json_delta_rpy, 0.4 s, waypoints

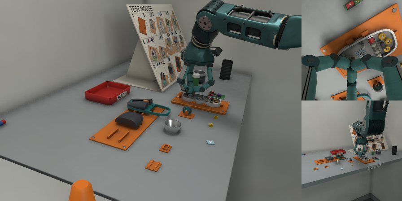R 255 -374 33, 0 0 -100, 17 98 0, 5, tips 0 -12 137, 7 4 135, -10 6 137. Base. Camera 633 317 307, -31 -87 -38, -95 30 8

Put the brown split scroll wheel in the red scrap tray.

{"arm": {"position": {"x": 0.0, "y": 0.0, "z": 2.3}, "grip": 0.00, "thumb": {"thumb_x": 0.0, "thumb_y": 3.0, "thumb_z": -2.1}, "index": {"index_x": -0.1, "index_y": 0.1, "index_z": 0.1}, "middle": {"middle_x": 4.1, "middle_y": -3.0, "middle_z": -2.9}}}
